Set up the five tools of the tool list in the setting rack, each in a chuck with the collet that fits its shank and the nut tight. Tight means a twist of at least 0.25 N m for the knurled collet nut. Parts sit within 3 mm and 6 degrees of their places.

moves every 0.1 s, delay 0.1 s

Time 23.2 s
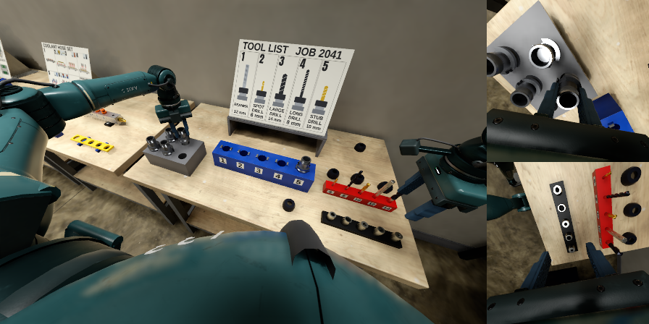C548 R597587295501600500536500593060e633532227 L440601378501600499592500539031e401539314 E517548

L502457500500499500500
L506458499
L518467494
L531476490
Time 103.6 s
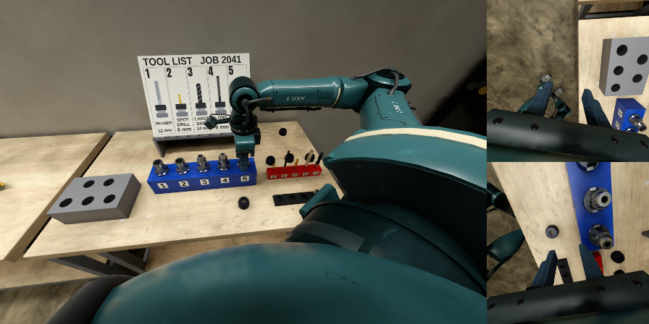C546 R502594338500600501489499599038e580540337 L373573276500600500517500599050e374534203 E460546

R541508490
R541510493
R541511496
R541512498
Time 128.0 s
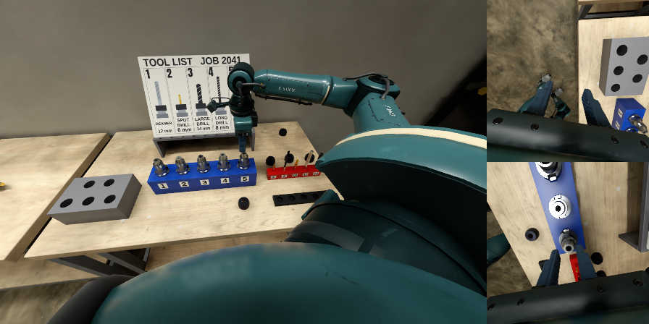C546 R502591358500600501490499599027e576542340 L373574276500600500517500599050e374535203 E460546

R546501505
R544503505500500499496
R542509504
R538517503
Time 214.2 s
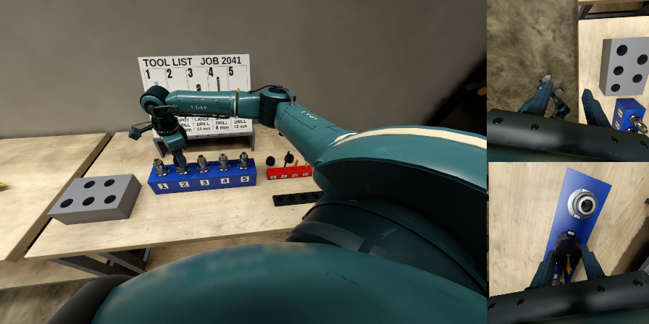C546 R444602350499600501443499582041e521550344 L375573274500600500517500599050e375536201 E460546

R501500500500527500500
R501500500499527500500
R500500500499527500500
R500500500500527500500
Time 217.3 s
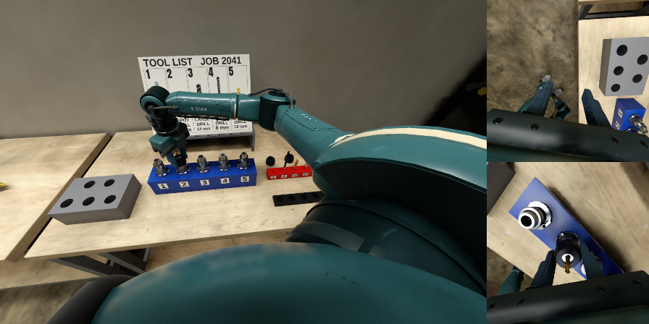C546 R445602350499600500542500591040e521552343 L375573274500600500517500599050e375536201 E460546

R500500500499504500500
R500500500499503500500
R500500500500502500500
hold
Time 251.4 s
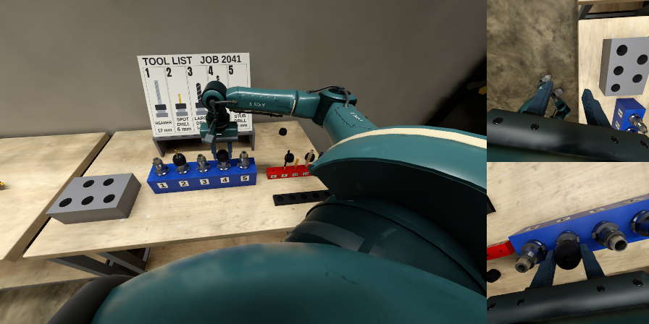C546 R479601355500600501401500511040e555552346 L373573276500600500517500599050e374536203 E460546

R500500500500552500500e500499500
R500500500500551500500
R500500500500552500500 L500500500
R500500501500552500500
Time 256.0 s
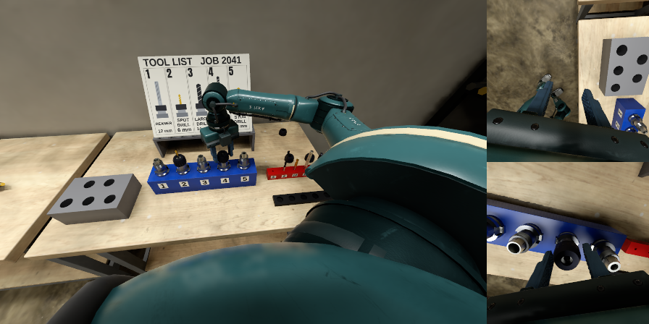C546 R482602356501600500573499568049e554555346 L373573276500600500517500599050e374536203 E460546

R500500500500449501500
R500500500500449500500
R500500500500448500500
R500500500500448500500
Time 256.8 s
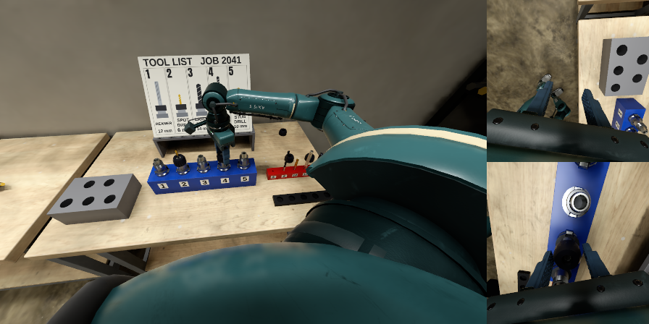C546 R479602356500600501434500575049e555553346 L373573276500600500517500599050e374536203 E460546

R500500500500448500500
R500500499500449500500
R500500499500448500500
R500500500500448500500
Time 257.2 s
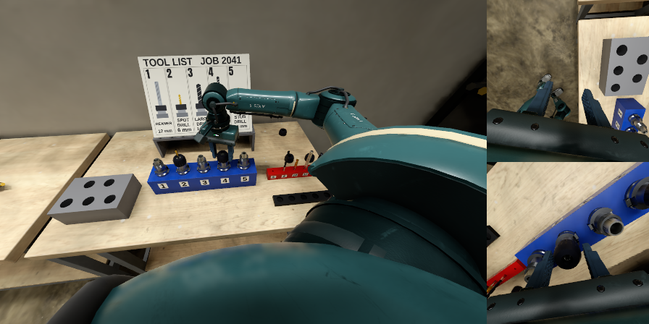C546 R479602355500600501400500508049e555552346 L373574276500600500517500599050e374536203 E460546

R500500500500448500500
R500500500500448500500
R500500500500450500500
R500500500500460500500
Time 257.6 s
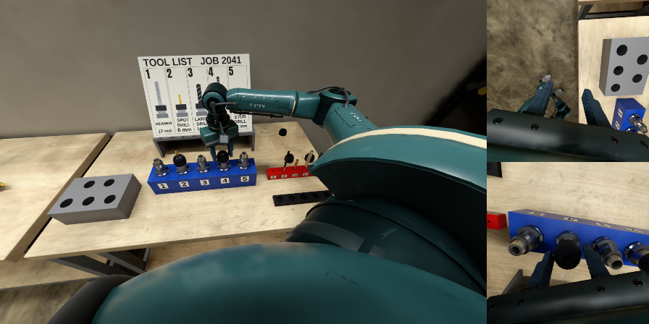C546 R479602354499600500418499443049e555551346 L373574276500600500517500599050e374536203 E460546

R501500501500471500500
R501500501500484500500
R500500500
hold
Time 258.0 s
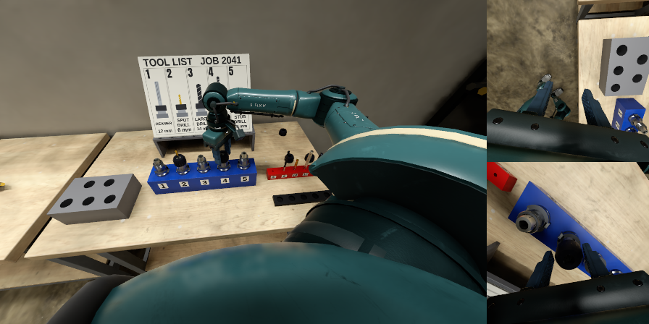C546 R480602353499600500451499413049e555551346 L373574276500600500517500599050e374536203 E460546

R499500500500500500495
R500500500
R500500500500500500495
hold
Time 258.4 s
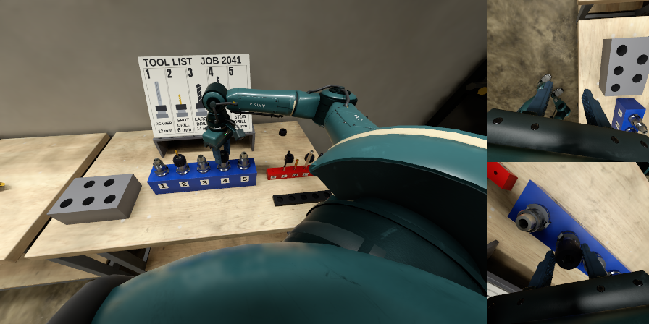C546 R480602353499600500451499413041e555551346 L373574276500600500517500599050e374536203 E460546

R501500501500500500495
hold
R501500501500501500495
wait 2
R500500501500511499500
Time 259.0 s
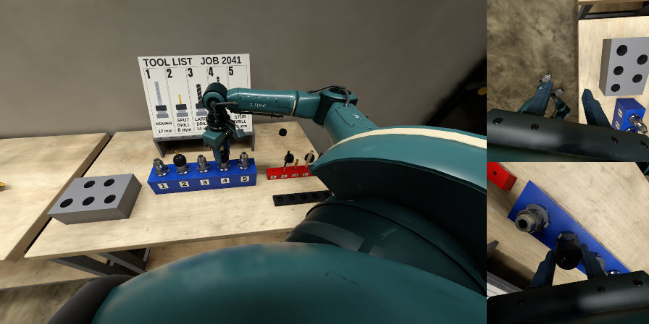C546 R480602353499600500451499413041e555551346 L373574276500600500517500599050e374536203 E460546

R500500501500523499500
R500500501501536500500
R501500501501546500500
R500500501500551500500e500499500
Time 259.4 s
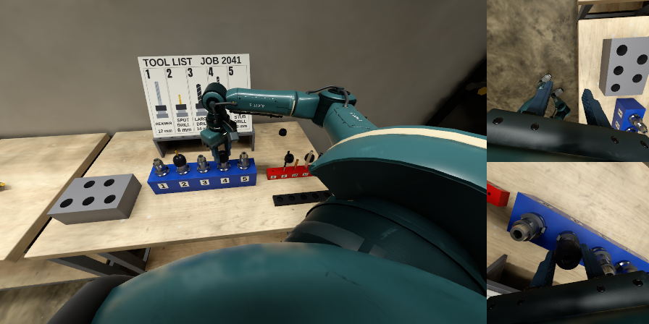C546 R479602353499600500427499432041e555551346 L373574276500600500517500599050e374536203 E460546

R500500501500553500500
R500500501500552500500
R500501501500552500500
R500501500500552500500
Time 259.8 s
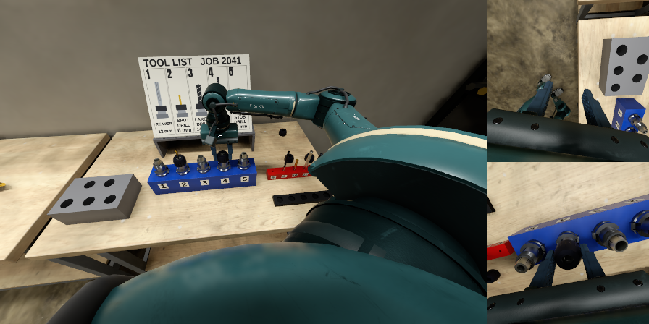C546 R481602353500600500401500511041e557552344 L375573274500600500517500599050e375536201 E460546

R500501500500553500500
R500501500500552500500
R500501500500551500500
R500500501500552500500
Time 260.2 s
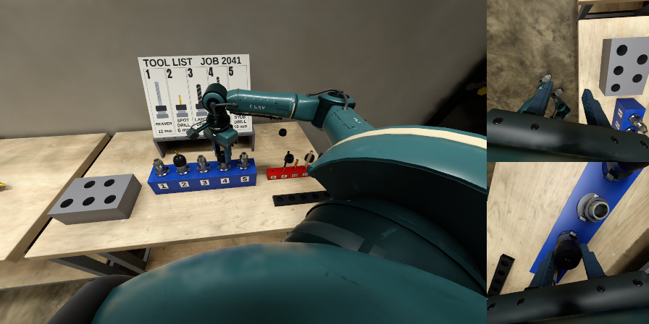C546 R481602354500600501437500577041e557553344 L375573274500600500517500599050e375536201 E460546

R500500501500552500500
R499500501500552500500e500499500
R499500501500552500500
R499500501500552500500
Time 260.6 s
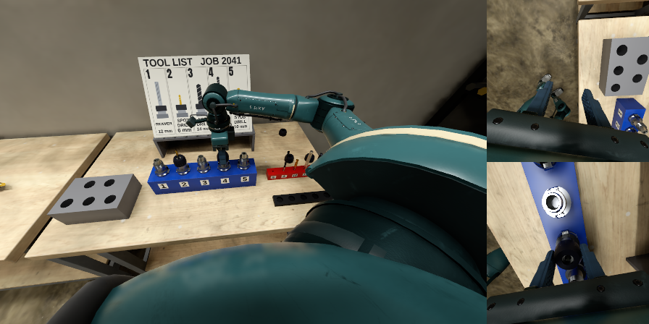C546 R482602354501600500499500600041e557554344 L375573274500600500517500599050e375536201 E460546

R500500501501552500500
R500500501501551500500
R500500501500551500500
R500500501500552500500
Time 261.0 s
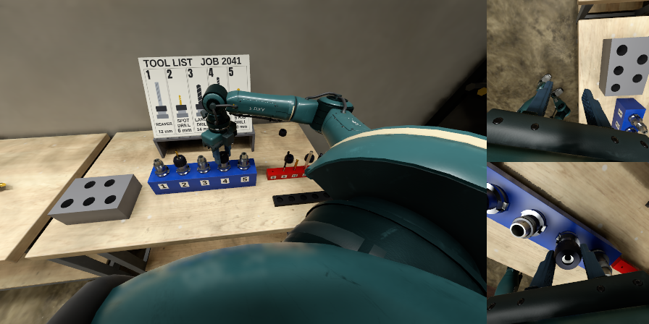C546 R483603354501600500575500566041e556555344 L375574274500600500517500599050e375536201 E460546

R499501501501553500500
R499501501501552500500
R500501501500551500500
R500501501500552500500e500501500
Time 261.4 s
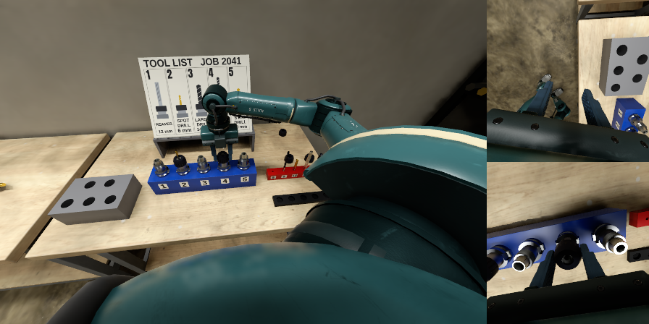C546 R484603352501600499600499494041e556557343 L375574274500600500517500599050e375536201 E460546

R500501501500552500500
R500501501500552500500
R500501501500550500500
R501501501500541500500
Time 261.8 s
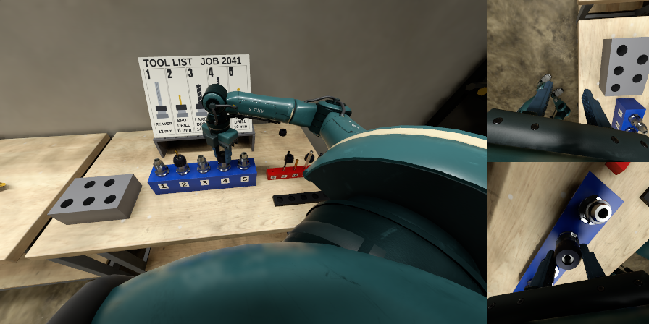C546 R483603351500600499568499426041e556558343 L375573274500600500517500599050e375536201 E460546

R501501501500530500500
R501501501500516500500
R501501501500506500500
hold
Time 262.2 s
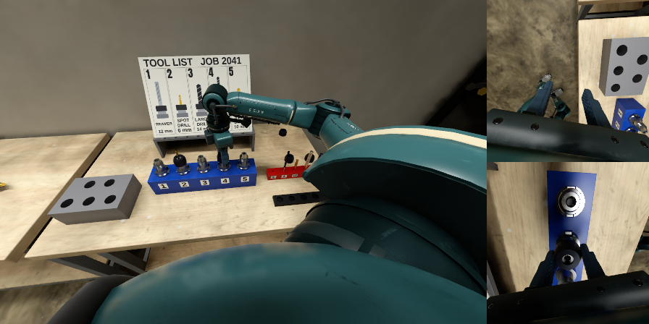C546 R483603351499600499537499407041e556559343 L375573274500600500517500599050e375536201 E460546

hold
R501501501500499500515
R501501501500499500508
hold
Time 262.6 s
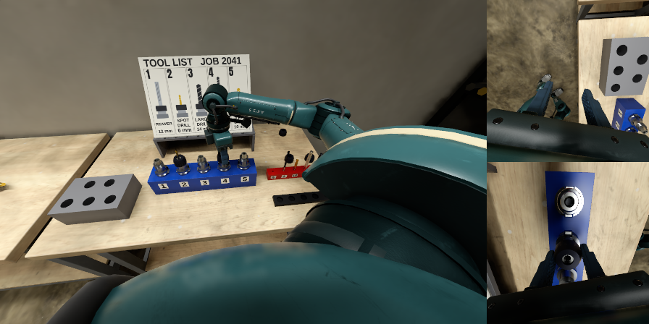C546 R483603351499600499536499407049e556559343 L375574274500600500517500599050e375536201 E460546

hold
R500500500500498500500
R500500500500489500500
R500500500500478500500
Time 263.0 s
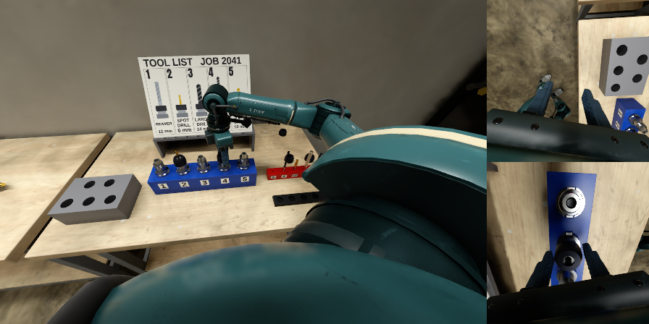C546 R483603351499600499542499409049e556559343 L375573274500600500517500599050e375536201 E460546

R500499500500465500500
R500499500500454500500
R500500500500449500500
R499500500500449500500
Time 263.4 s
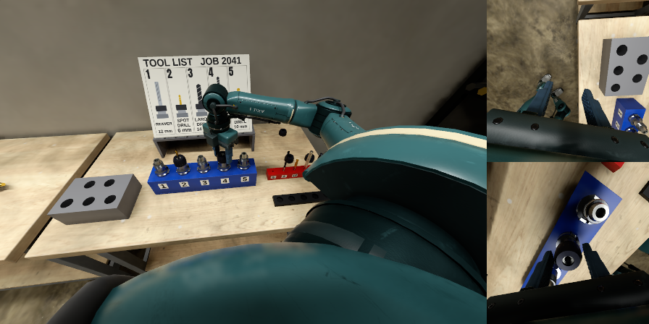C546 R484603352500600499588499452049e556557343 L375573274500600500517500599050e375536201 E460546

R499500500500448500500
R500500499500448500500
R500500500500449500500e502494501
R500500500500449500500
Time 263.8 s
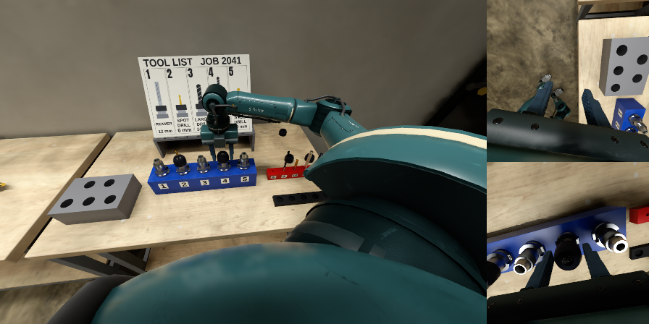C546 R484603353501600499596499526049e556556343 L375573274500600500517500599050e375536201 E460546

R500499500500449500500
R500500500500448500500
R500500500500448501500
R500500500500449501500
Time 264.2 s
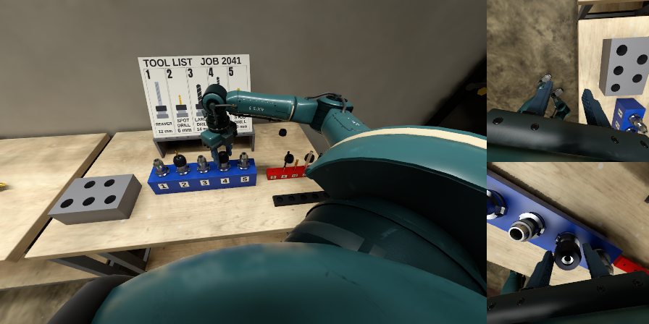C546 R483603354501600500551499586049e557555344 L375574274500600500517500599050e375536201 E460546

R500499500500448500500
R500499500500448500500
R500500500500448500500
R500501500500449500500
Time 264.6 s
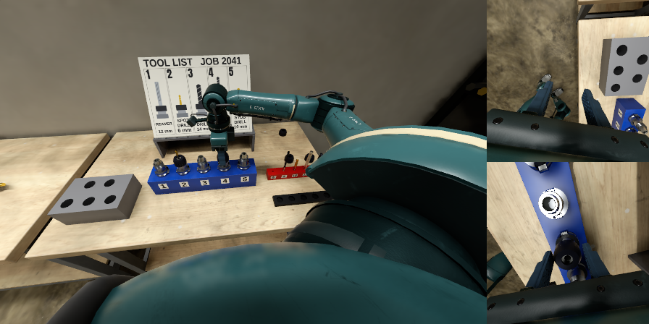C546 R482603354500600501476499597049e557554344 L375574274500600500517500599050e375536201 E460546

R500500500500449500500
R500500500500448500500
R500500500500449500500
R500500500500449500500
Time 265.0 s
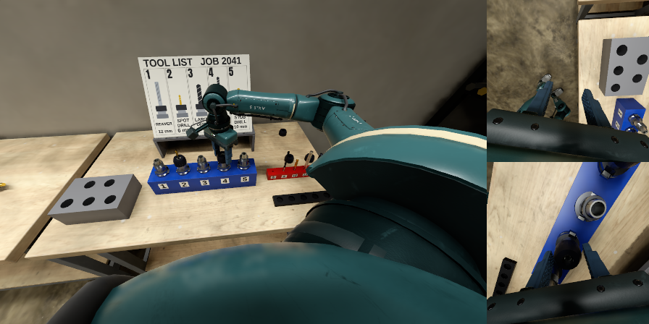C546 R481603353500600501421499561049e557553344 L375574274500600500517500599050e375536201 E460546

R500500501500449500500
R500500500500448500500
R500500500500448500500e500494501
R500500500500448500500
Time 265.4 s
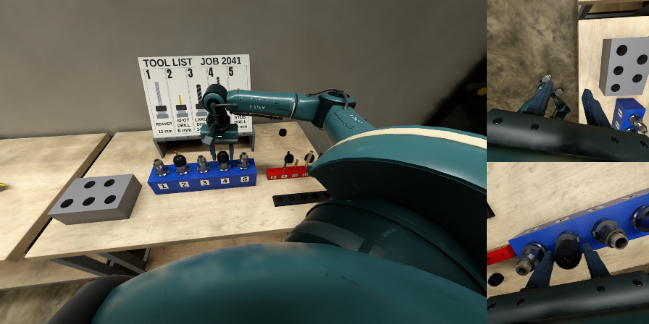C546 R481603352499600500402499479049e557552344 L375574274500600500517500599050e375536201 E460546

R500500500500449500500
R500501500500450500500
R500500500500459500500
R500500500500470500500
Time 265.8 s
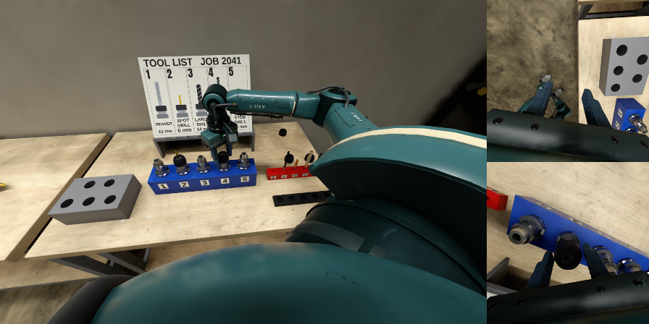C546 R481603351499600500439499421049e557551344 L375574274500600500517500599050e375536201 E460546

R500500500500484500500
hold
hold
R500500500500500500495
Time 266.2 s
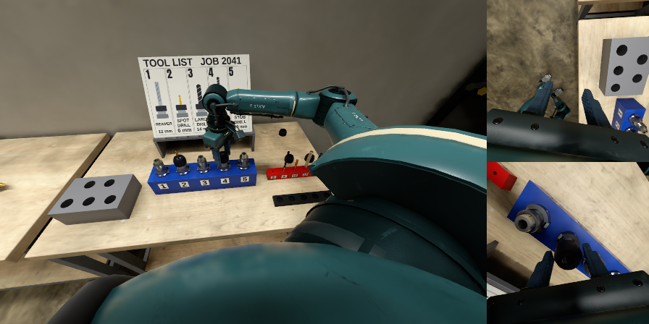C546 R482603351499600500451499413049e557551344 L375574274500600500517500599050e375536201 E460546

hold
R500500500500500500495
hold
R500500501500501500495
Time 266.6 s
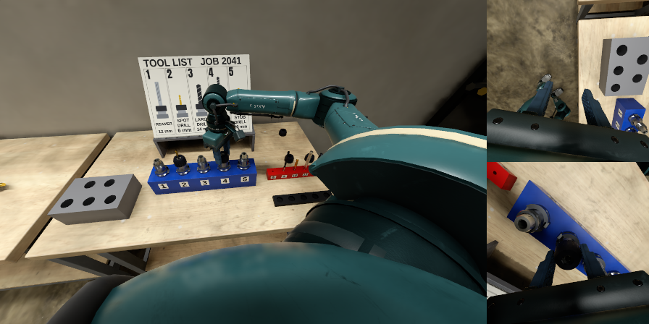C546 R482603351499600500451499413041e557551344 L375574274500600500517500599050e375536201 E460546

hold
hold
hold
R500500501500522500500
R500500501500544500500
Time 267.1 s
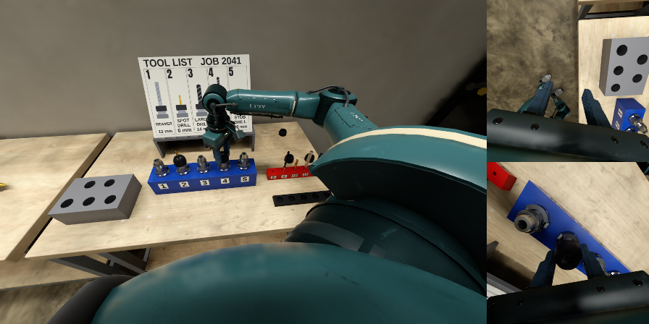C546 R481603351499600499448499415041e557551344 L375574274500600500517500599050e375536201 E460546

R500500501500553500500
R500500501500554500504
R500500501500555500500
R500500501500554500500
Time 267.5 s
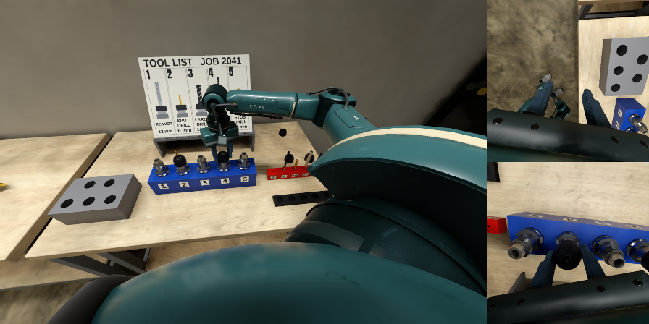C546 R481603352499600500403499476041e557552344 L375574274500600500517500599050e375536201 E460546

R500500501500554500500
R500500501500554500500e499499501
R500501501500555500500
R499501501500555500500
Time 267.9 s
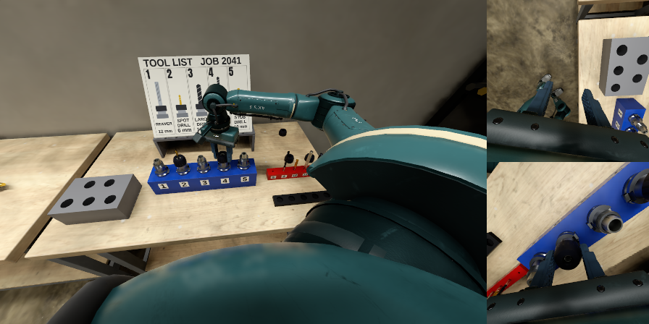C546 R481603353500600500415500553041e557552344 L375574274500600500517500599050e375537202 E460546

R499501501500554500500
R500501501500552500500
R500500501500543500500
R499500500500533500500
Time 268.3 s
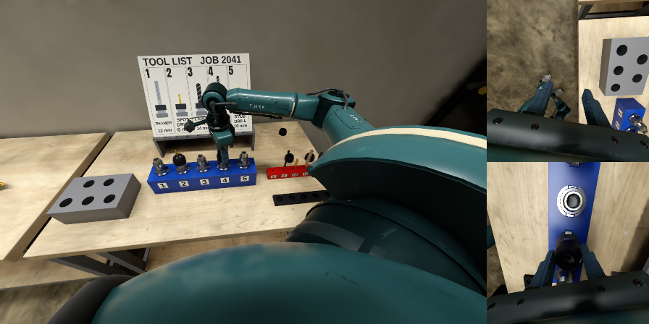C546 R480602356501600500468500595041e555553346 L373573276500600500517500599050e374536203 E460546

R499500500501529500500
R499499500501527500500
R500499500500527500500
R500499500500527500500
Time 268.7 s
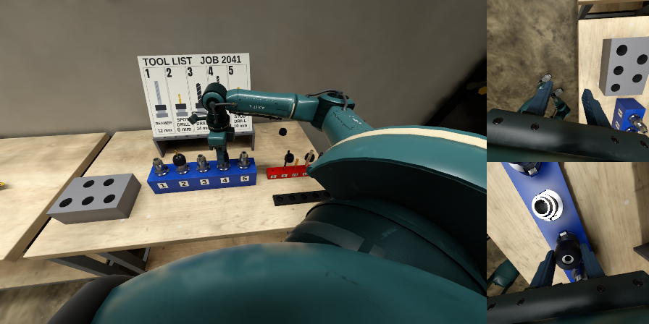C546 R480602356501600500513499599041e555554346 L373573276500600500517500599050e374536203 E460546

R500499500500527500500
R500499500500527500500
R500499501500527500500
R500500501500527500500
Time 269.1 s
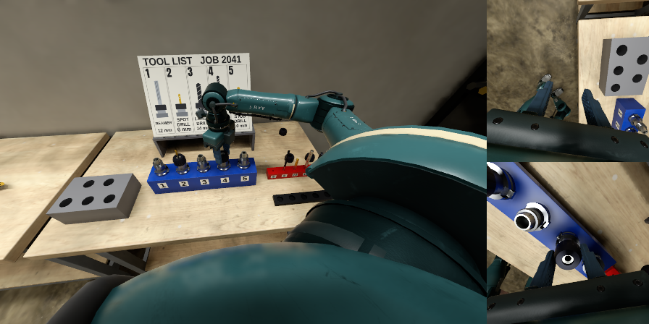C546 R481602356501600500555500583041e555555346 L373573276500600500517500599050e374536203 E460546

R500500501500526500500
R500500501501526500500
R500500501501527500500
R500500501500527500500
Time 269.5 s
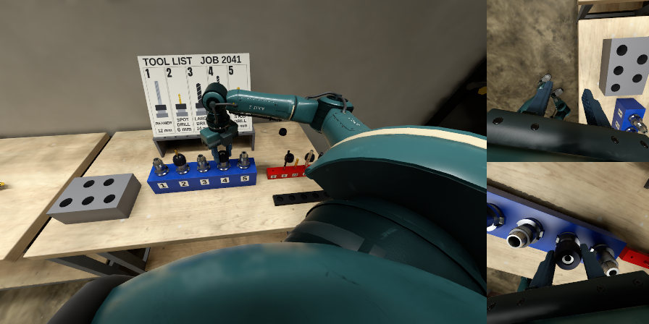C546 R482602355501600500583500556041e555555346 L373573276500600500517500599050e374536203 E460546

R500500501500527500500e500498500
R500500501501526500500
R500500501501526500500
R500499501500527500500
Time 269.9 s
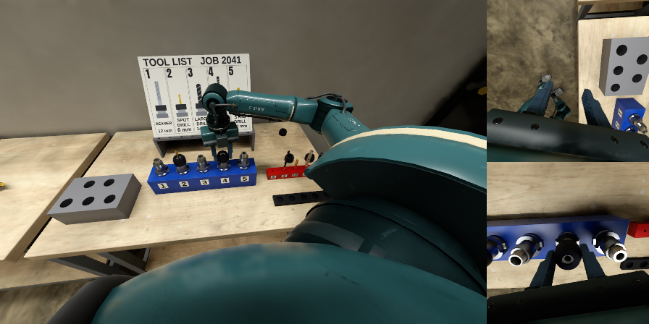C546 R482603355501600499598499519041e554556346 L373573276500600500517500599050e374536203 E460546

R500499501500527500500
R500500501501526500500
R500500501501527500500
R500500501500527500500
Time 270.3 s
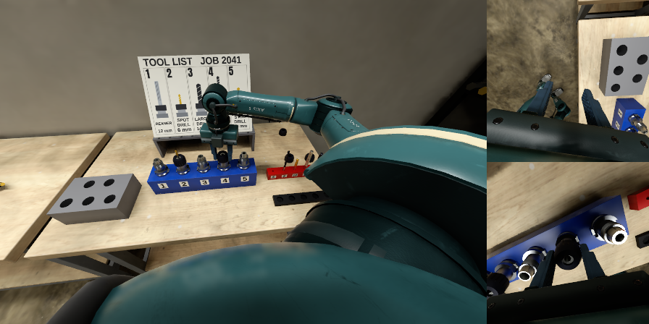C546 R482603354501600499598499479041e554557345 L373573276500600500517500599050e374536203 E460546

R501500501500527500500
R501500501500526500500
R500500501500526500500
R500500501501527500500
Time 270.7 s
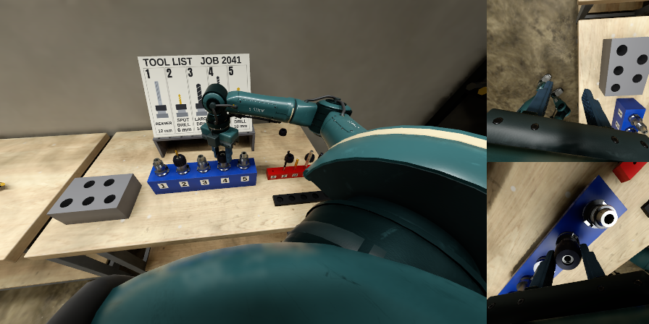C546 R482603354500600499582499443041e554558345 L373573276500600500517500599050e374536203 E460546

R500500501501527500500
R500500501500527500500
R501499501500527500500
R501499501500525500500
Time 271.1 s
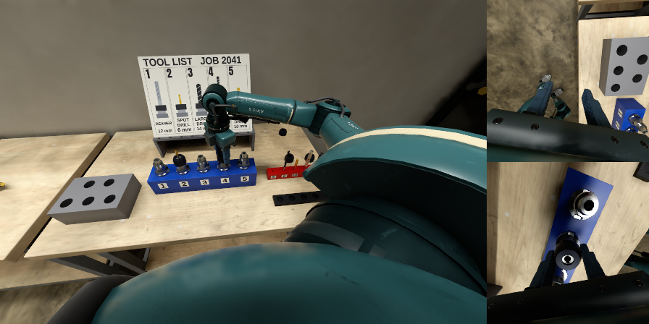C546 R481603353500600499553499415041e554559345 L373573276500600500517500599050e374536203 E460546

R501499502501516500500
R500500500500492500500
hold
hold
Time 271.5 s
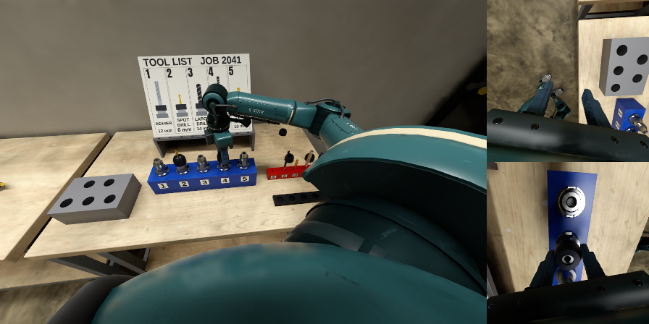C546 R481603353500600499546499411041e554559345 L373573276500600500517500599050e374536203 E460546

hold
hold
R500500500500490500500
R500500500500480500500
R500500500500476500500
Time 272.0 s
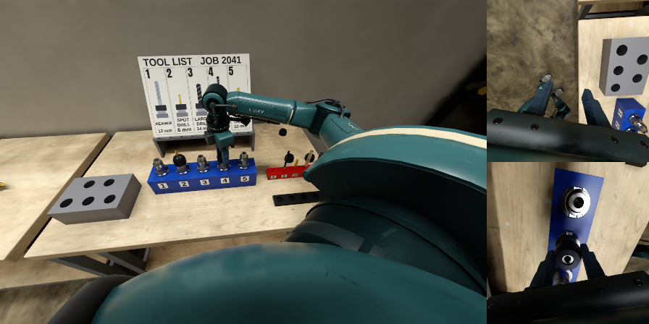C546 R481603353500600499555499417041e554558345 L373573276500600500517500599050e374536203 E460546

R500500500500478500500
R500500501500486500500
hold
hold
